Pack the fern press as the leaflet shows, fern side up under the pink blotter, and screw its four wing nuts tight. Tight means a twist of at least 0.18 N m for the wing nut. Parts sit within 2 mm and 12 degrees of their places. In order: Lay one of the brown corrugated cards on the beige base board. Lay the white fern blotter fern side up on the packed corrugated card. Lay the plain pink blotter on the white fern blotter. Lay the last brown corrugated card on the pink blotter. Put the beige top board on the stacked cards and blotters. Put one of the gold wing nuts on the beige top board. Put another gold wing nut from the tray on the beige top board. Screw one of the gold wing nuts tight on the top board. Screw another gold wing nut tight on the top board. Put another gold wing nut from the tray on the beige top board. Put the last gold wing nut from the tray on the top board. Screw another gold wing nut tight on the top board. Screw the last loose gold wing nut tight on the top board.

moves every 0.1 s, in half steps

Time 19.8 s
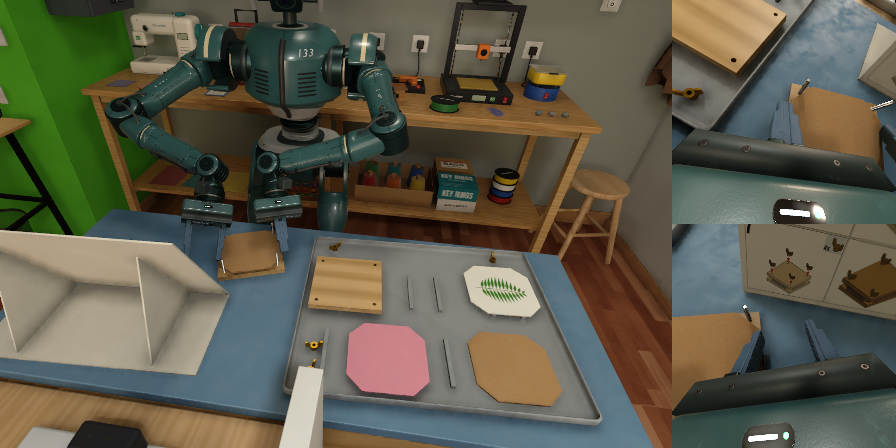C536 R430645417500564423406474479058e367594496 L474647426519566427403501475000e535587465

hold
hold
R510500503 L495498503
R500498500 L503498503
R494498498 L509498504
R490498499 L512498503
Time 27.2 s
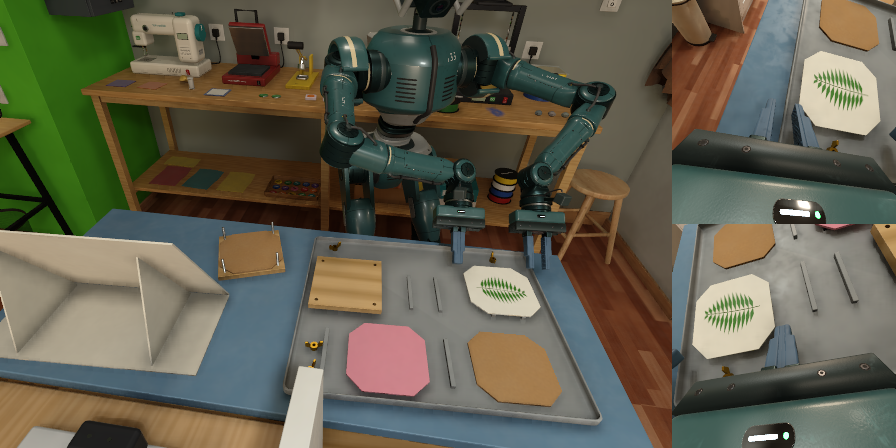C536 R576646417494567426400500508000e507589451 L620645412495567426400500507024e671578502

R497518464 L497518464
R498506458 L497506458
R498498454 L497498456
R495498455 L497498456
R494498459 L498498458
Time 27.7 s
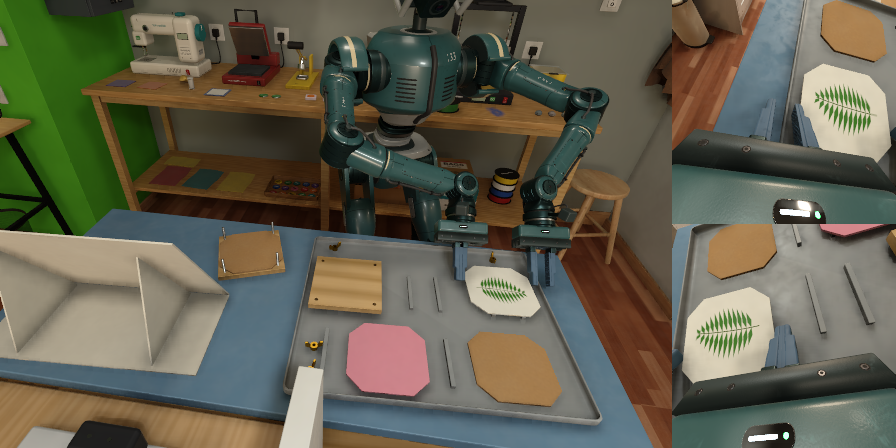C536 R575649407494567426400500508000e506589451 L619647401495567426400500507024e665580496

R498498467 L496500466
R504500478 L495500480e481494485
R508500492 L493500494
R511500499 L492498500
R512500501498500499500 L492500500
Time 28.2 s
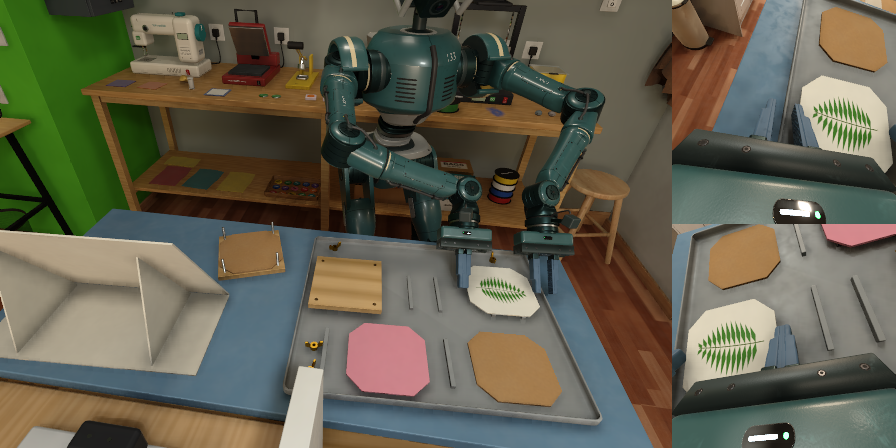C536 R576649402494567426400500508000e508588451 L618647397495567426400500507023e661579493

R514500502 L485500500
R516500502 L483500502
R516500502
hold
hold
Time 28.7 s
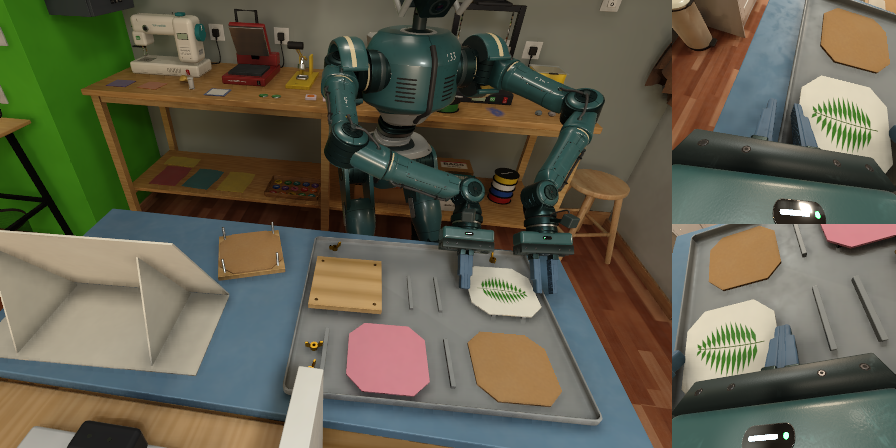C536 R576649401492567426400499510000e509589451 L618647397497567426400502506022e660579493

hold
R514492504 L481494501
R514484504 L483486502
R513470507 L484472506
R512462516 L484464514
R512458532 L486460531
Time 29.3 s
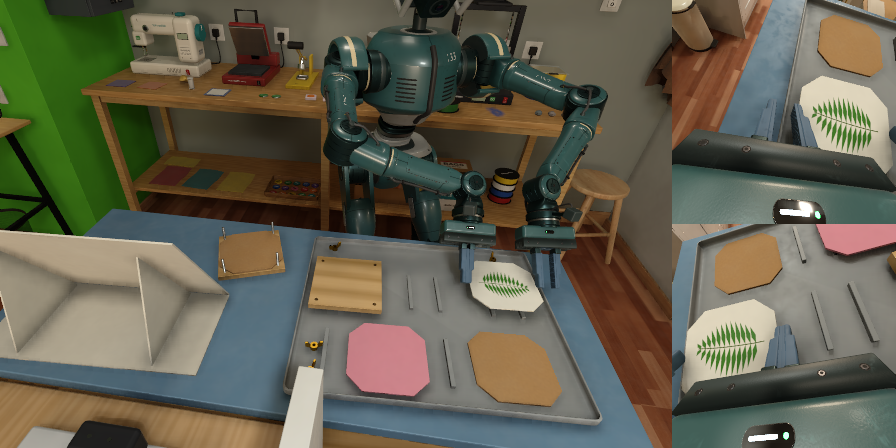C536 R576644403492567426400499509000e508586450 L618642398497567426400502506022e662576494

R514462551 L487462548
R515470568e499486498 L489472567e543480534
R513482576501494496500e501492498 L488484577501502504500e542488538
R509492562501486498500 L485492575501494504500e530498528
R502496542501480498500 L477496564501486504500e513508514
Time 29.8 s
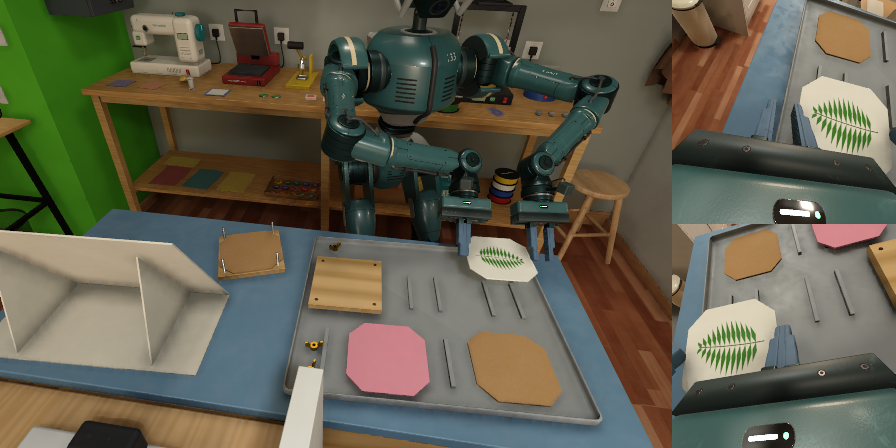C536 R577638418495567426400499506000e507584450 L619637413499567426400501503022e672573502

R495496519501474496500 L472496553499480504500e498512499
R492496508501468496500 L467496547499476504500e488510489
R493496502501466498500 L466496545499472504500
R495496505501466498500 L466496545499472502500
R497494505501466496500 L466496545499472502500
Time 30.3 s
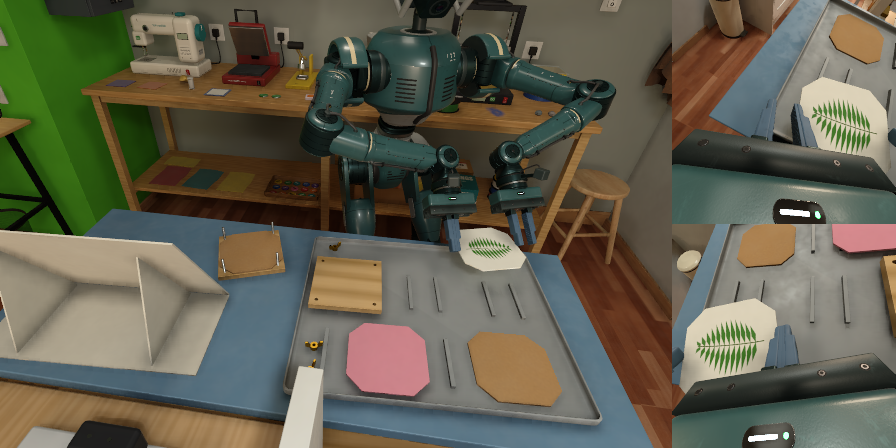C536 R573638419512567427402498482000e494581450 L615636426517567427402501479022e669576499

R497494505501464496500 L464494544499472504500
R497496505501464498500 L464494544499472504500
R498496508501466498500 L462496542499472502500
R497496510501466498500 L462496542499470502500e451512467
R499496510501466496500 L463496540499472504500e447500466
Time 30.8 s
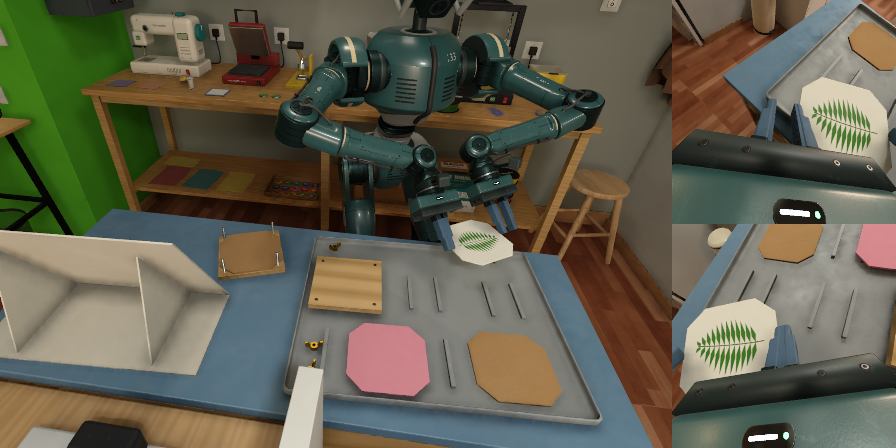C536 R570637420532567433410498456000e480578453 L608635437536567434412501453022e659580492

R501496511501470496500 L467496533499478504500e454494471
R503496511503478497500 L476498523499484502500e464494478
R506496510502486499500 L485496511
R508500510 L489498501499498502500
R508500508501496498500
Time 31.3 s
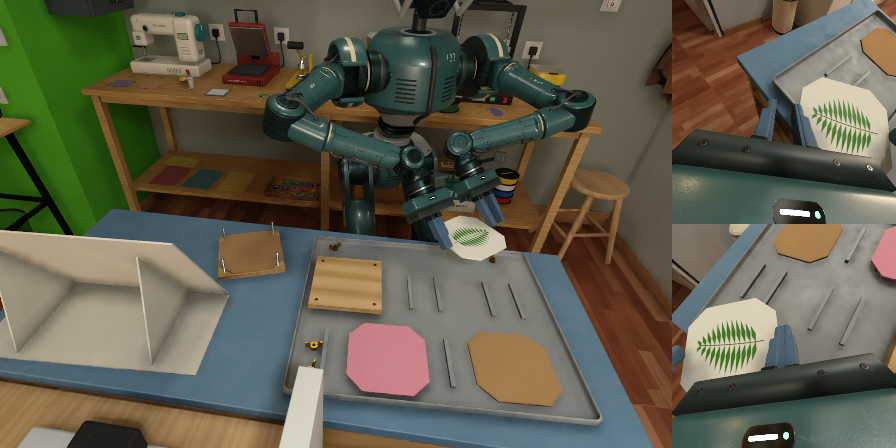C536 R569636420541567438417499444000e474576455 L604635443544567440419501442022e652579487

hold
hold
hold
B500498499
B499495497
B498491494
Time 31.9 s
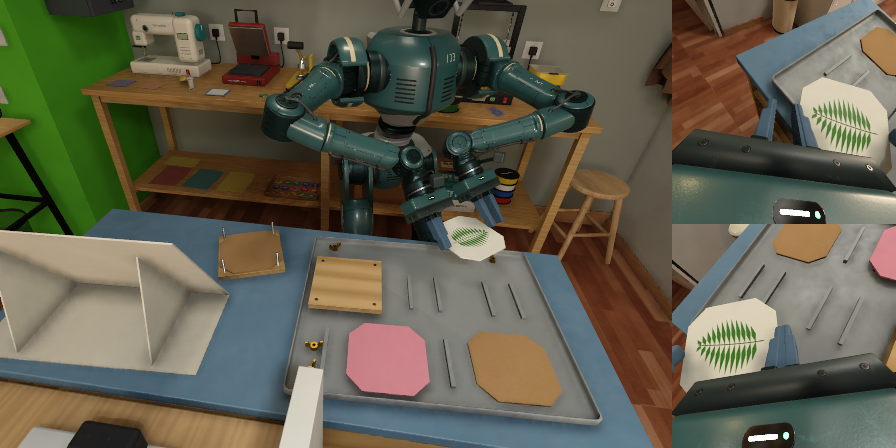C536 R568636420541567438417499444000e473576456 L603635442544567440419502442022e651579487

B497487492
B496483490
B495479488
B495476486
B494473484
